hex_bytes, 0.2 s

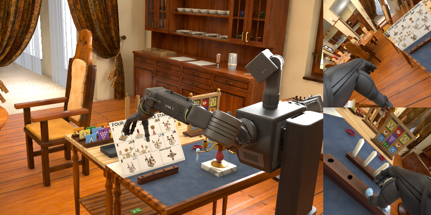R 652 818 2173, 0 100 0, -61 0 79, 34, tips 13 16 104, 21 63 106, 5 63 106, -9 34 55, -19 34 49. L -73 513 1347, 0 100 0, 71 0 -70, 81, tips 13 10 103, 18 -89 104, 3 -90 105, -11 -90 102, -24 -88 86. Base. Camera 918, 1 28 96, 100 -3 0

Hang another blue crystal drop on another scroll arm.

7FE7F78A380080080093B800800800800800800800800800800800800800800800800800800800800800000800800800800800800800800800800800800800800800800800800
